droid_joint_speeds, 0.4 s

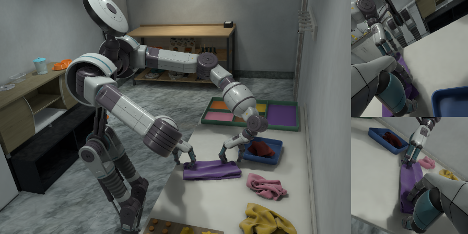R joints 91 36 -126 137 17 -93 127, 409 -80 33, 0 0 -100, 98 -18 0, 45, tips 21 26 153, 30 93 154, 6 89 155. L joints 97 8 -117 59 -50 84 49, 663 -24 33, 0 0 -100, 99 14 0, 48, tips 21 -26 153, 30 -95 154, 5 -95 154. Torso joints 530. Base. Camera 716 -1452 1024, -21 87 -45, 98 20 -7

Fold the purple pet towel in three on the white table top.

[0.08, 0.04, 0.05, 0.11, 0.10, -0.05, -0.03, 0.57, -0.001, -0.008, 0.000, 0.000, 0.004, 0.000, -0.001, 0.010, 0.000, 0.07, 0.03, 0.02, 0.09, 0.02, 0.03, 0.06, 0.50, 0.000, 0.015, 0.000, 0.001, -0.012, 0.000, 0.001, -0.013, 0.001, 0.003, 0.000, 0.000, 0.000]
